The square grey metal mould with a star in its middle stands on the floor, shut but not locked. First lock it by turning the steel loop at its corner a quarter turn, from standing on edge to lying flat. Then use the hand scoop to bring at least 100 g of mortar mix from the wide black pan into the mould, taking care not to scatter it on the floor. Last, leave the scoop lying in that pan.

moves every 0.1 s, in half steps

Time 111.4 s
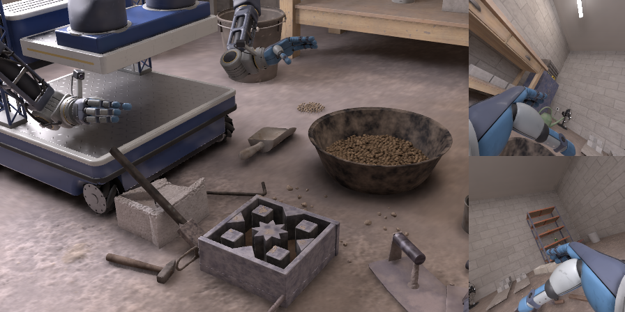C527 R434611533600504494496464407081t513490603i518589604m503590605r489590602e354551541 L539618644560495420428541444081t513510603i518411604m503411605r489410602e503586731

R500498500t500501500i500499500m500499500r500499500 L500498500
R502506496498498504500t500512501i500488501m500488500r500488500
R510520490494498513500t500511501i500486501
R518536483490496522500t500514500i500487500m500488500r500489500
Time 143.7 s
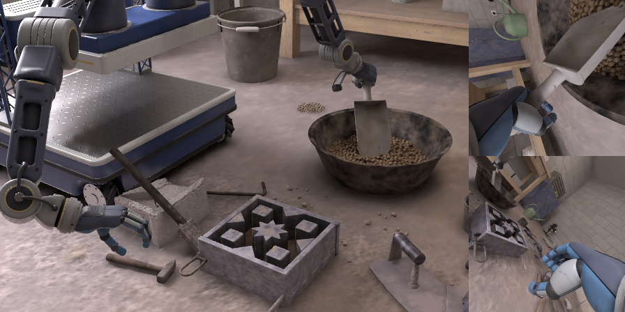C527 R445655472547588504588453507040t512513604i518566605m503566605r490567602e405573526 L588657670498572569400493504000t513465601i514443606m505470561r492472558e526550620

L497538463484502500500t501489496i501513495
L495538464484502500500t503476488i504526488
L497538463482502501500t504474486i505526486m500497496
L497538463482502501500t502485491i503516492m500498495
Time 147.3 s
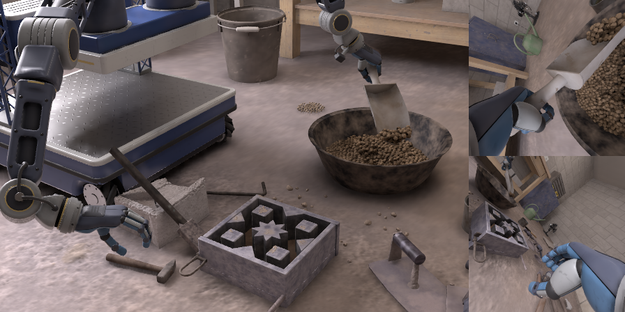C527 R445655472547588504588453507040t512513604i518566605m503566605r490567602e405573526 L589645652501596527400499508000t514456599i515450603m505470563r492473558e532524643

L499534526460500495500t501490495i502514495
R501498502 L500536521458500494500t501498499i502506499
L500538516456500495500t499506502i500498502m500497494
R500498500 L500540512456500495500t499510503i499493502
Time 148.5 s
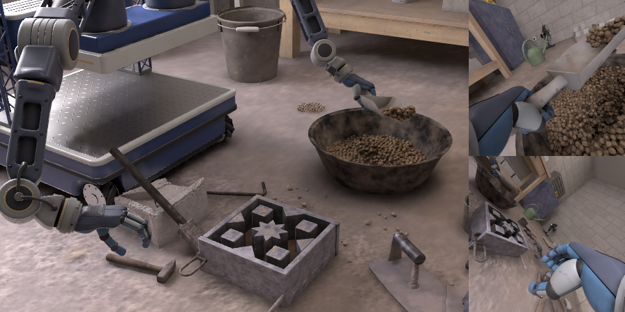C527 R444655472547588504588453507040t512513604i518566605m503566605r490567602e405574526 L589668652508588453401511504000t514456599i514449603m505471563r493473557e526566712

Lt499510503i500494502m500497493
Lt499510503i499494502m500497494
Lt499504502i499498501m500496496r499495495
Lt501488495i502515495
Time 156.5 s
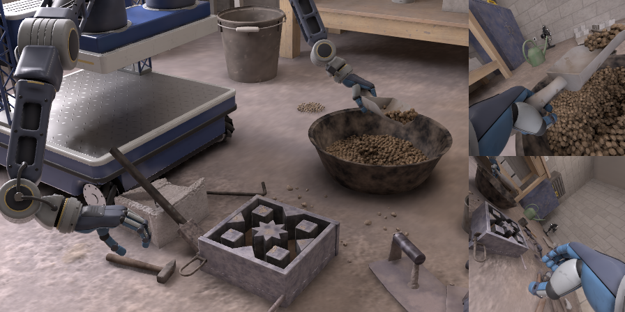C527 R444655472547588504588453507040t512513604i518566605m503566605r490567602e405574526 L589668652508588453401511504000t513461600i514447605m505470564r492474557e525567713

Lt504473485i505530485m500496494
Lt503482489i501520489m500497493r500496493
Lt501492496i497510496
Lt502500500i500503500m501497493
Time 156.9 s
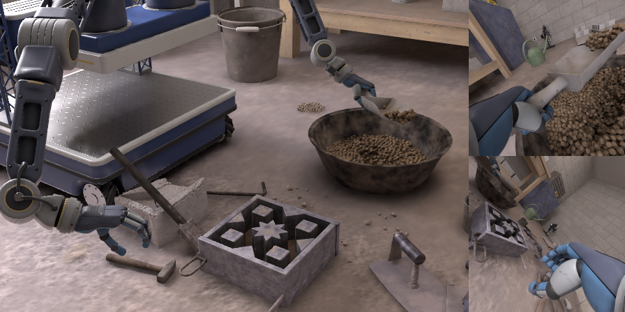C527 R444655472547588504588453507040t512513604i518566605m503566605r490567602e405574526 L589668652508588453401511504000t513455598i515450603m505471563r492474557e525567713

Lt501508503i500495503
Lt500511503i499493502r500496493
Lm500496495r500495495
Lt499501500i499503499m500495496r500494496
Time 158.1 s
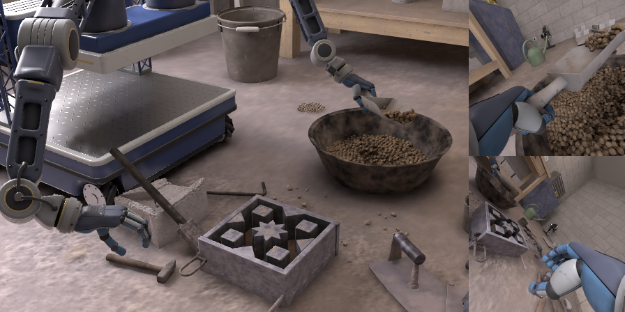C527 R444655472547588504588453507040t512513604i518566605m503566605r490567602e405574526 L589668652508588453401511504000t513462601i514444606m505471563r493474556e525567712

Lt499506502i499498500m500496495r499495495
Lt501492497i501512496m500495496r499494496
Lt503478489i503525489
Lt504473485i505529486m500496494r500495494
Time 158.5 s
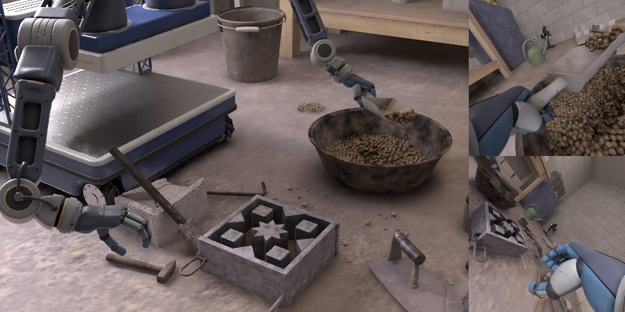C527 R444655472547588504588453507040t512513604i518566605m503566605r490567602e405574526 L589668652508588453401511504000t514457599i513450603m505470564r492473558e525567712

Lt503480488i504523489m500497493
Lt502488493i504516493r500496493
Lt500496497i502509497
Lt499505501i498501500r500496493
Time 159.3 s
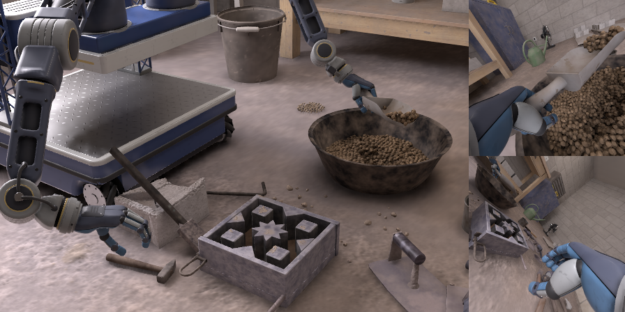C527 R444655472547588504588453507040t512513604i518566605m503566605r490567602e405574526 L589668652508588453401511504000t513465602i514443606m506470564r493474557e525567712

Lt503476488i504527488m500496495
Lt504474485i505529485r499495494
Lt502484491i504519492m500497493r500496493
Lt500493496i502511496
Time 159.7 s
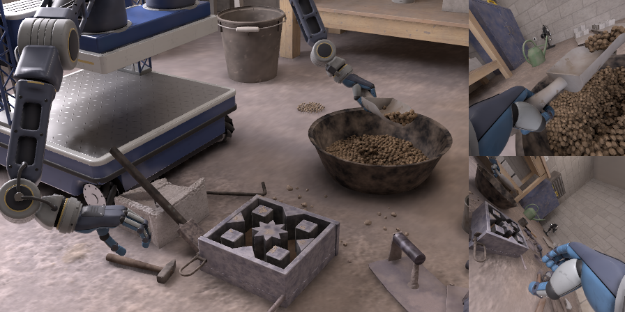C527 R444655472547588504588453507040t512513604i518566605m503566605r490567602e405574526 L589668652508588453401511504000t515455598i513450603m506470564r492474557e525567712

Lt499501500i501503500
Lt498509503i500495502m500497493r500496493
Lt498510503i499493503
Li500496502m500496494r500495495
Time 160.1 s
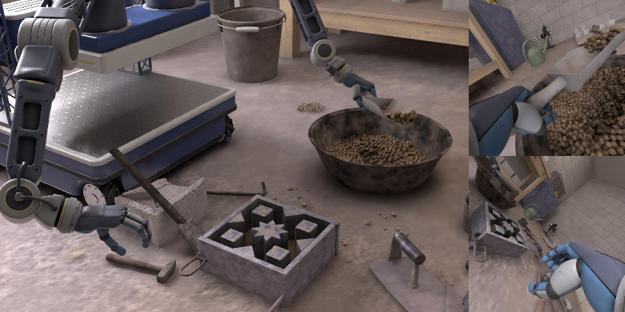C527 R444655472547588504588453507040t512513604i518566605m503566605r490567602e405574526 L589668652508588453401511504000t513464601i513443606m506471564r493474556e525567713

Lt500493497i501510497m500495495
Lt503479490i504525489
Lt504473485i505530485m500496494
Lt503482490i503521490m500497493r500495493
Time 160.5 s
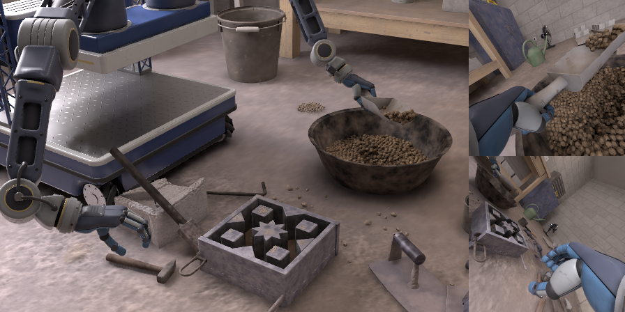C527 R444655472547588504588453507040t512513604i518566605m503566605r490567602e405574526 L589668652508588453401511504000t514455598i515451603m505470564r493474557e525567712

Lt501492496i500512495r500496493
Lt501500500i501504499
Lt499508503i500496502m500497493r500496493
L497496490497504499500t499510503i499493503
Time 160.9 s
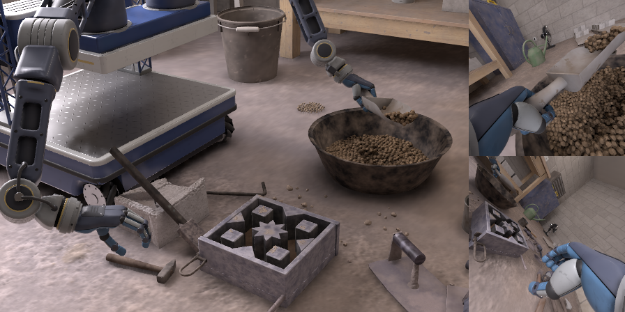C527 R444655472547588504588453507040t512513604i518566605m503566605r490567602e405574526 L589668652508588453401511504000t514460600i514447604m505471564r493474556e525567712

L493498479495510499500i499495502m500496494r499495495
L486498464494518497500t500497499i500506498m500495495r499494496
L481498451493524495500t502482492i503521492
L479498438493530495500t504473485i505530485m500496494
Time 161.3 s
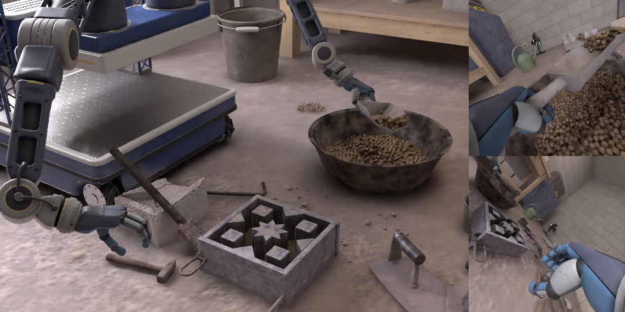C527 R444655472547588504588453507040t512513604i518566605m503566605r490567602e405574526 L586669643503586450403513518000t514457599i514450603m505470565r492473558e524571713

L477498432491530496500t503479488i504524488m500497493r500495494
L480498429491530496500t501489494i502515494r500496493
L479498427491530496500t500498499i501507498
L478496425491530496500t499506502i500499501m500497493
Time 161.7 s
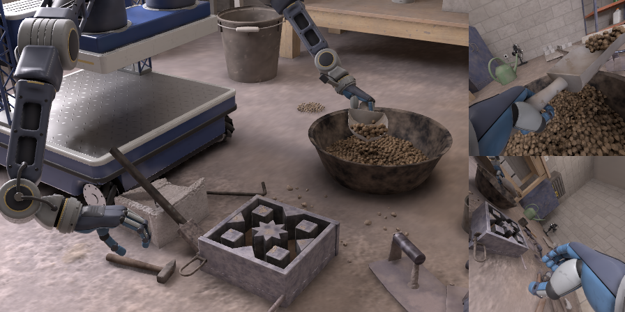C527 R444655472547588504588453507040t512513604i518566605m503566605r490567602e405574526 L581669627493584447410517539000t514457599i515449603m505471564r492474557e520583712

L478494421491528496500t499510503i499493502r500496493
L476494417491528496500i499494502r500495494e485562465
L474494414491530496500t499505502i499497501m500496495r500495495e507532452
L472492407491530496500t501489496i501514496m500495495r499494496e520516442
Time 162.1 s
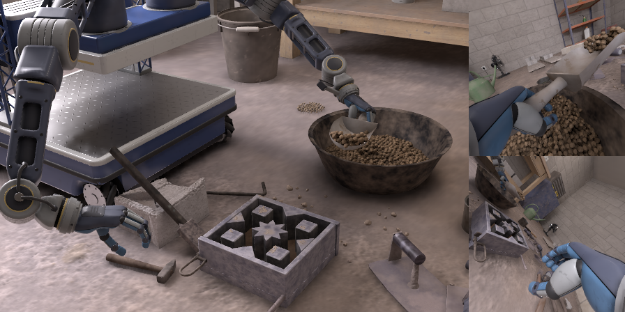C527 R444655472547588504588453507040t512513604i518566605m503566605r490567602e405573526 L576669609484583446421522557000t513465602i513443605m505470564r493474557e518595704

L474492406491530496500t503476489i504526489m500496495e523510436
L470494404494530497500t504474485i505528485m500497494r500495494e524506429
L468492401494530497500t502484491i504519491m500497493r500496493e523504423
L469490398492530498500t500494496i502511496e520504415
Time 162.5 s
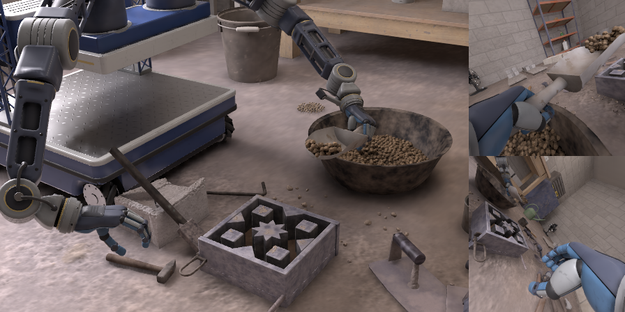C527 R444655472547588504588453507040t512513604i518566605m503566605r490567602e405573526 L570668588474581448436526572000t515455598i513450603m505470564r492474557e524595689

L466490397492530498500t499502500i501503500m500497493r500496493e516504408
L464490396492528498500t498510503i500494502m500497493e512502403
L464488396494528497500t498510504i499493503m500497493
L473484416500522491500i499495502m500496494r500495495
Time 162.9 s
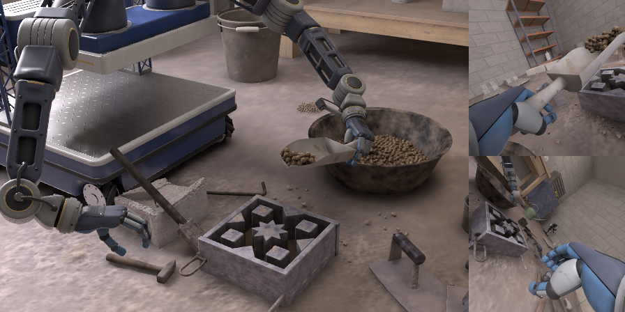C527 R444655472547588504588453507040t512513604i518566605m503566605r490567602e405573526 L562667566466581452454530583000t513464601i513443606m505471564r492474556e527595668

L486480448505514485500t501490496i502512496m500495495r500494496
L498474476511508480500t503476488i504527488
R501498502 L503472494517504477500t504474485i505529485m500496494r500495494
L504470502520500475500t502484491i502519491m500497493r500496493
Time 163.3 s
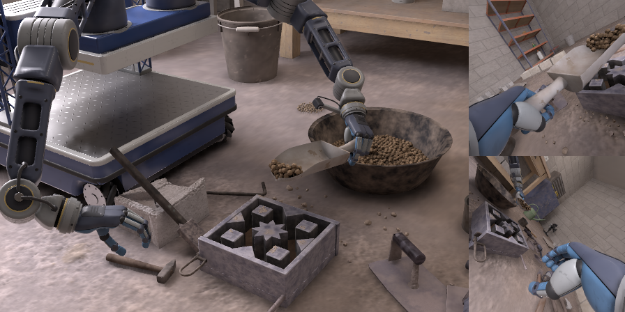C527 R444655472547588504588453507040t512513604i518566605m503566605r490567602e405573526 L562663561476589461463528588000t514455598i515450603m505470565r492473558e531586662

L501470502522500474500t500494497i500511496
L497470499522500474500t500502500i500502500
R498498501 L494470497519500473500t499509503i499494502m500497493r500496493
L489470493519500473500t499510503i499493503
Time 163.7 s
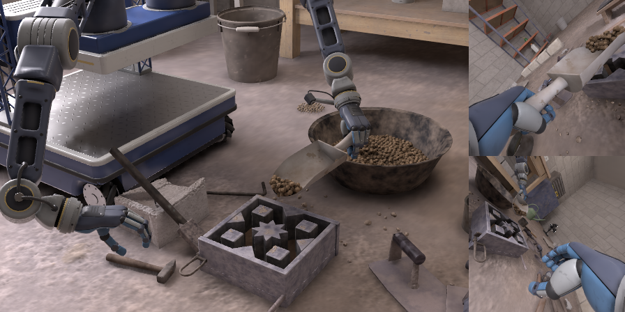C527 R444655472547588504588453507040t512513604i518566605m503566605r490567602e405573526 L562657562499598478468520593000t514461600i514446605m505471564r493474556e537566656

L485470490522500474500i499495502m500496494r500495495
R500496500 L487474489519500477500t501491496i502513496m500495495r499494496
L487480489513500483500t503477488i504527487
L490486494507500489500t504474485i505529484m500496494r500495494
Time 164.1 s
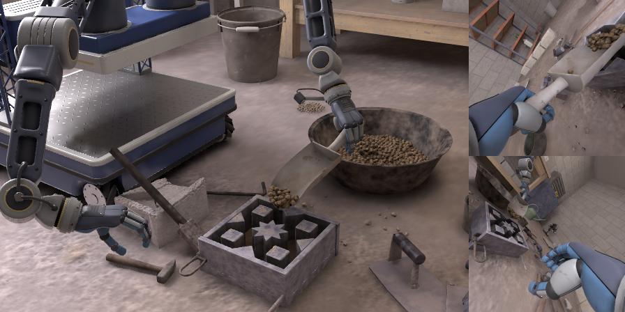C527 R444655472547588504588453507040t512513604i518566605m503566605r490567602e405573526 L560653560515598491471513595000t514456598i515451603m505470564r492473558e535548640

R500498500 L495490496t502485492i503518491m500497493r500496493
Lt500494497i501510496
L500496500499500503500t499502500i501502500
Lt499509503i500494503m500497493r500496493
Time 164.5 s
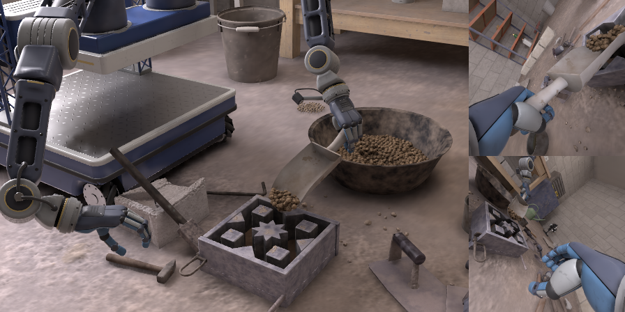C527 R444655472547588504588453507040t512513604i518566605m503566605r490567602e405573526 L559653560517598493471512595000t514458599i514449603m505471564r492474557e533545637

Lt499510503i500493503
Lt499508503i499494502m500496494r500495495
Lt500499500i500503499m500495495r500494496
L498496501t502484494i503518493
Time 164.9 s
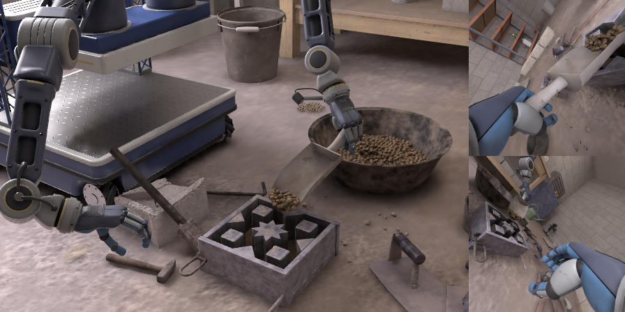C527 R444655472547588504588453507040t512513604i518566605m503566605r490567602e405573526 L559653560517598493471512595000t513464601i513444605m505470565r492474557e533545636

Lt504473486i505529486
Lt503477487i504526487m500497493r500495494
Lt501488494i502515494r500496493
Lt500497498i501508498
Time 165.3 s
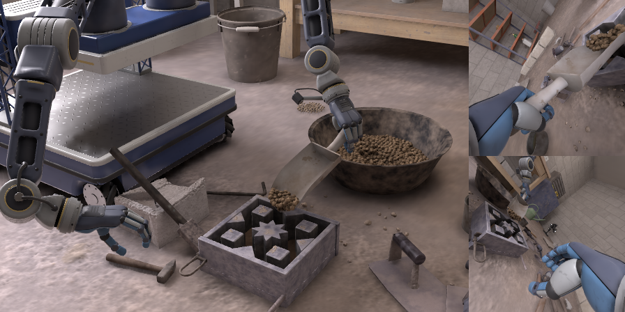C527 R445655472547588504588453507040t512513604i518566605m503566605r490567602e405573526 L559653560517598493471512595000t514455598i515450603m505470564r492474557e533545637

Lt499505502i500499501m500497493
Lt498511503i498493502r500496493
Li499494502r500495494
Lt500502501i500501500m500496495r500495495
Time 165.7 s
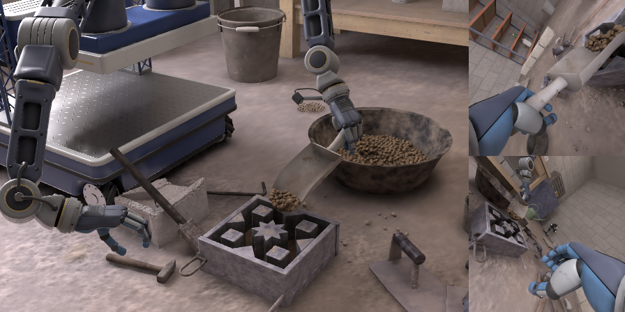C527 R445655472547588504588453507040t512513604i518566605m503566605r490567602e405573526 L559653560517598493471512595000t513465601i513443606m505471564r493474557e533545637

Lt502486494i503517494m500495495r499494496
Lt504474486i505529486m500496494r499495495
Lt503476487i504526487r500495494
Lt501488494i502515494m500497493r500496493
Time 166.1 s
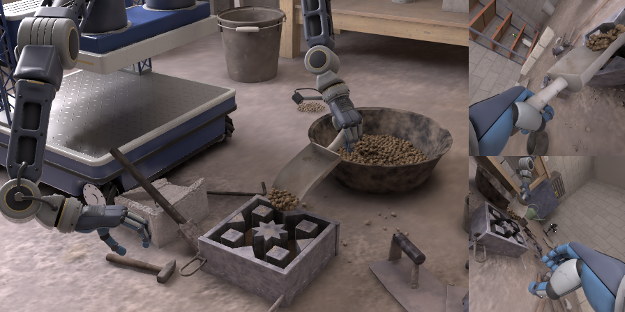C527 R445655472547588504588453507040t512513604i518566605m503566605r490567602e405573526 L559653560517598493471512595000t514455598i514450603m505470565r492474557e533545637

Lt501497498i502507498
Lt500505502i500500501r500496493
Lt498510503i497493502m500497493
Lt498509503i498494502r500495494
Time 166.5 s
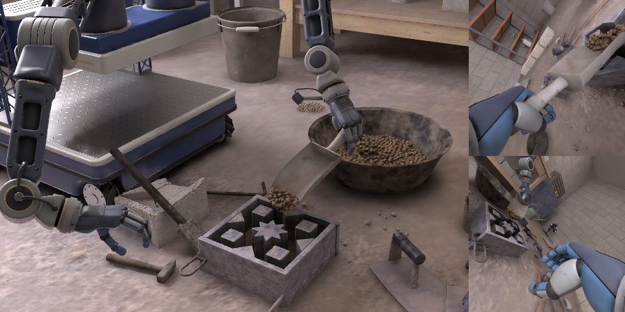C527 R445655472547588504588453507040t512513604i518566605m503566605r490567602e405573526 L559653560517598493471512595000t514462601i514445605m505471564r492474556e533545637

Lt499504502i499498501m500496495r500495495
Lt501488495i502515495m500495495r500494496
Lt503475487i504527487
Lt504475485i505528485m500496494r500495494
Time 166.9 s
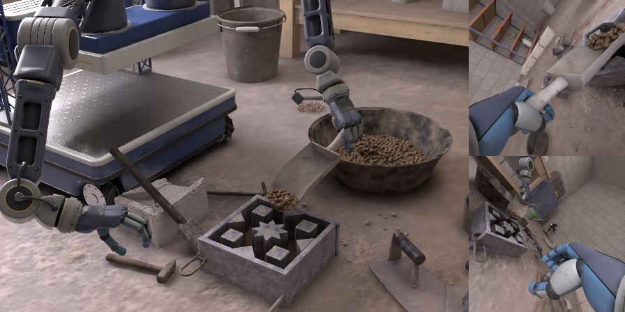C527 R445655472547588504588453507040t512513604i518566605m503566605r490567602e405573526 L559653560517598493471512595000t514456599i515451603m505470565r492473558e533545637

Lt502486492i502517492m500497493r500496493
Lt501495497i501509497
Lt499503501i500501501
Lt498510504i499493503m500497493r500496493
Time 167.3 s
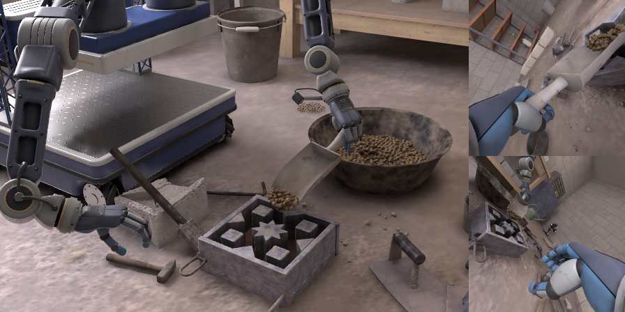C527 R445655472547588504588453507040t512513604i518566605m503566605r490567602e405573526 L559653560517598493471512595000t514458599i514448604m505471564r493474557e533545637

Lr500495494
Lt499507502m500496494r499495495
Lt501493497i502510497m500495495r499494496
Lt503480490i504523490
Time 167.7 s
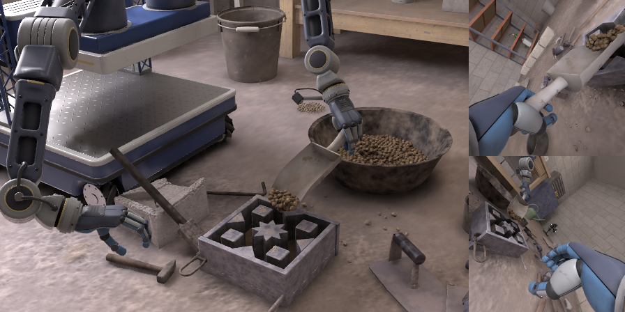C527 R445655472547588504588453507040t512513604i518566605m503566605r490567602e405573526 L559653560517598493471512595000t513461600i514447605m505470565r492473558e533545637

Lt504473485i505530485m500496494r500495494
Lt503481488i502522488m500497493
Lt501490495i500513494r500496493
Lt501499499i501505499
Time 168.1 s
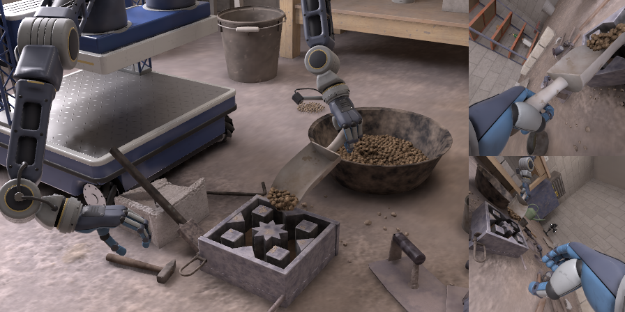C527 R445655472547588504588453507040t512513604i518566605m503566605r490567602e405573526 L559653560517598493471512595000t513456598i516451603m505471564r492474557e533545637

Lt500507502i499497502m501497493r500496493
Lt499511504i498493503
Lt499509503m500496494r500495494
Lt500501501i500502500m500495495r500494495
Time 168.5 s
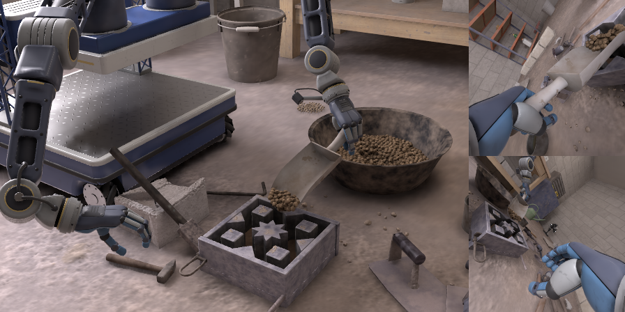C527 R445655472547588504588453507040t512513604i518566605m503566605r490567602e405573526 L559653560517598493471512595000t513465602i514443606m506471564r492474557e533545637

Lt502485493i502518493r500494496
Lt504473486i505529486r500495495
Lt503476487i504526486m500496493r500495494
Lt501487493i503516493m500497493r500496493
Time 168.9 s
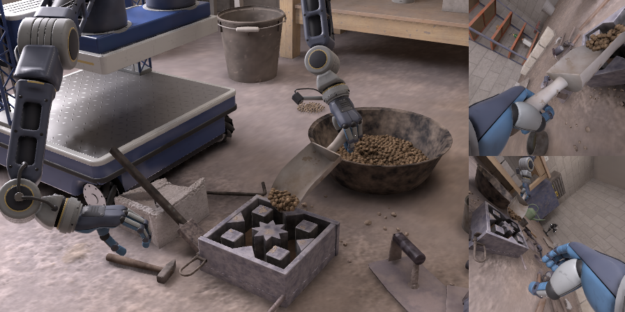C527 R445655472547588504588453507040t512513604i518566605m503566605r490567602e405573526 L559653560517598493471512595000t514455598i513451603m506470564r493474557e533545637

Lt500496498i502508498
Lt499504501i500500501
Lt498511503i497493502m500497493r500496493
Lr500495494
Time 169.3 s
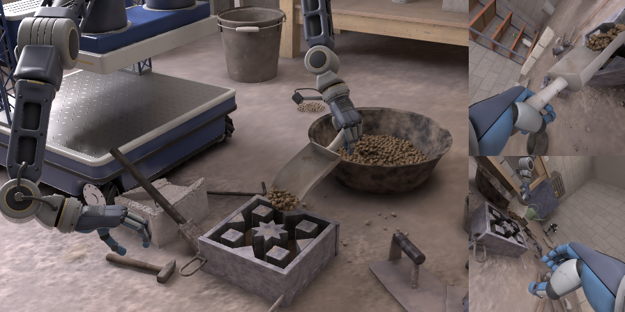C527 R445655472547588504588453507040t512513604i518566605m503566605r490567602e405573526 L559653560517598493471512595000t513462600i514445605m506471564r493474556e533545637

Lt499506503i499497501m500496495r499495495
Lt501491498i501511497m500495495r499494496
Lt503478490i504524490
Lt504473484i505529485m500496494r500495494
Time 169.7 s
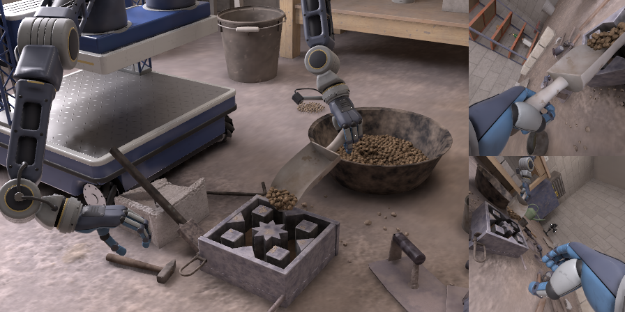C527 R445655472547588504588453507040t512513604i518566605m503566605r490567602e405573526 L559653560517598493471512595000t514456599i520452603m505470565r492473558e533545637

Lt502482489i500521489m500497493r500496493
Lt501492496i496509496m500497493
Lt502500500i499502500
Lt501508503i498495503m501497493r500496493
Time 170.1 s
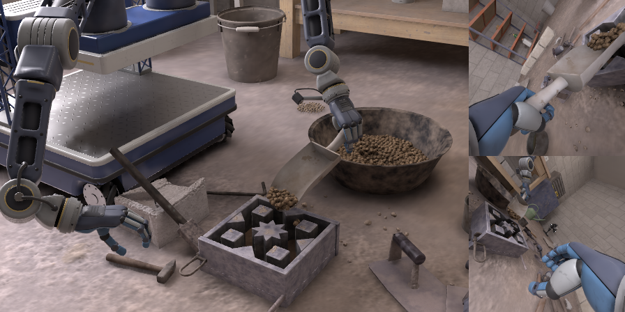C527 R445655472547588504588453507040t512513604i518566605m503566605r490567602e405573526 L559653560517598493471512595000t513457599i516450604m505471564r492474557e533545637

Lt500510503i498493503
Lm500496494r500495494
Lt499500500i500503499m500495495r500494496
Lt501485494i502518493
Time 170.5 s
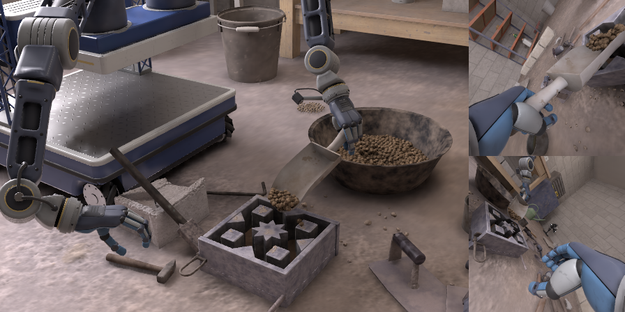C527 R445655472547588504588453507040t512513604i518566605m503566605r490567602e405573526 L559653560517598493471512595000t513463601i514445605m506470564r492473557e533545637

Lt504474486i505529485
Lt504477486i504526486m500497493r500495494
Lt502486492i503516493r500496493
Lt501495497i502508498
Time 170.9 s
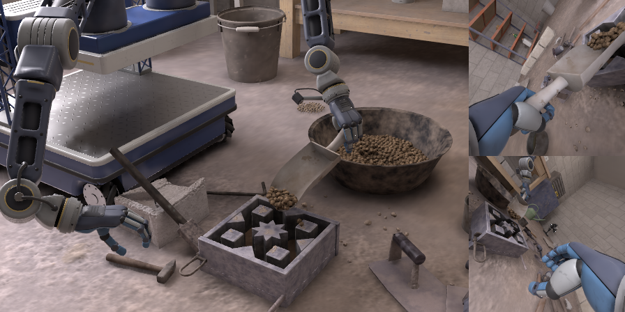C527 R445655472547588504588453507040t512513604i518566605m503566605r490567602e405573526 L559653560517598493471512595000t514456598i520452603m505471564r492474557e533545637

L496486498502500499500t499503501i498500501m500497493
L490472494507500492500t498510504i493491503m500497493r500496493
L480454489513498483500
L473444485518498476500m500496495r499495495
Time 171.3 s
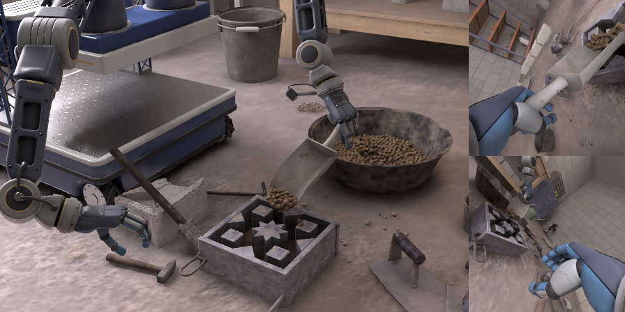C527 R444655472547588504588453507040t512513604i518566605m503566605r490567602e405573526 L557648559524597499471508595000t512463601i514444605m506471564r493474556e529537628

L468438481521498472500t501489495i501513495m500495495r499494496e418414402
R498498501 L465438479523498471500t503476487i504526488e405426402
L461442476524498470500t504474485i505528486m500496494r500495494
L459446473524498470500t503484491i504518492m500497493r500496493
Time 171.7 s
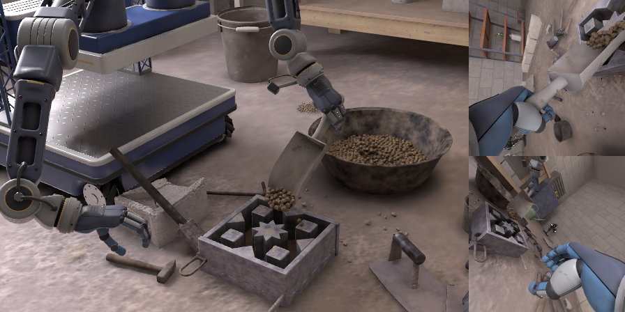C527 R444655472547588504588453507040t512513604i518566605m503566605r490567602e405573526 L550635554547586517471497596000t513456598i514451603m505470564r492473558e509521607

R500498500 L458450471524498470500t501493496i502510496
L455452470523498468500t500501500i501503500
L455458470523500468500t499509503i500494503m500497493r500496493e380496440
L455462470523500471500t499509503i500493503m500497493
